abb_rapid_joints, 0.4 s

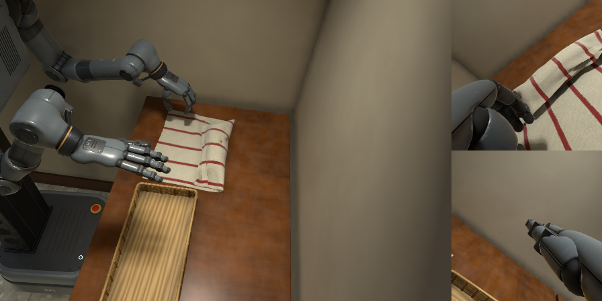R joints 5 -8 -9 144 -17 -94 2, 480 -229 264, 31 -3 -95, 95 -7 31, 28, tips 58 103 74, 33 143 96, 6 153 101, -22 144 97. L joints 4 14 -17 118 5 -78 20, 542 179 86, 4 -4 -100, -100 8 -5, 40, tips 17 -18 124, 26 -75 125, 6 -75 125, -15 -75 121. Torso joints 677. Base. Camera 673 -699 943, 4 64 -77, 100 4 8
T_ROB_R: MoveAbsJ [4.6,-8.1,-9.2,143.7,-17.1,-93.5,1.9], vmax, fine, tool0;
T_ROB_R: g_MoveTo 27.9;
T_ROB_R: Set_thumb [58.2,103.3,73.9];
T_ROB_R: Set_index [33.3,142.6,96.4];
T_ROB_R: Set_middle [5.6,152.7,101.1];
T_ROB_R: Set_ring [-21.9,144.3,96.7];
T_ROB_L: MoveAbsJ [3.7,14.2,-17.4,117.7,4.6,-77.9,19.7], vmax, fine, tool0;
T_ROB_L: g_MoveTo 40.2;
T_ROB_L: Set_thumb [16.8,-18.3,123.6];
T_ROB_L: Set_index [26.1,-75.0,124.7];
T_ROB_L: Set_middle [5.6,-75.1,124.9];
T_ROB_L: Set_ring [-15.1,-74.9,121.1];
Set_torso [677.0];
Set_base [0.0,0.0,0.0];

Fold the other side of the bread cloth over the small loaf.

T_ROB_R: MoveAbsJ [4.6,-8.1,-9.3,143.8,-17.2,-93.6,1.9], vmax, fine, tool0;
T_ROB_R: g_MoveTo 28.3;
T_ROB_R: Set_thumb [57.9,103.4,74.0];
T_ROB_R: Set_index [33.4,143.1,95.8];
T_ROB_R: Set_middle [5.6,153.4,100.3];
T_ROB_R: Set_ring [-22.1,143.8,97.4];
T_ROB_L: MoveAbsJ [2.3,14.3,-16.7,120.6,3.8,-82.4,18.2], vmax, fine, tool0;
T_ROB_L: g_MoveTo 40.5;
T_ROB_L: Set_thumb [16.9,-18.5,123.7];
T_ROB_L: Set_index [26.6,-75.4,124.7];
T_ROB_L: Set_ring [-15.4,-74.9,121.0];
